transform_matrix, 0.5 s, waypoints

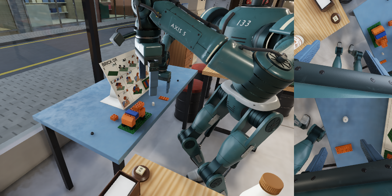R 311 -265 93, 1 0 -100, 74 -67 1, 84. L 512 169 359, 0 0 -100, 0 -100 0, 110. Base. Camera 634 619 575, -23 -84 -50, -97 26 0
right matrix: 0.671 0.741 0.006 0.311 0.741 -0.671 -0.003 -0.265 0.002 0.006 -1.000 0.093; gripper: 0.084
left matrix: 1.000 0.000 0.000 0.512 0.000 -1.000 -0.001 0.169 0.000 0.001 -1.000 0.359; gripper: 0.110
base: 0.000 0.000 0.000

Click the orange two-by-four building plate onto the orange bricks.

right matrix: 0.665 0.747 -0.004 0.272 0.747 -0.665 0.001 -0.296 -0.001 -0.003 -1.000 0.050
left matrix: 1.000 0.000 0.000 0.512 0.000 -1.000 0.000 0.169 0.000 0.000 -1.000 0.359
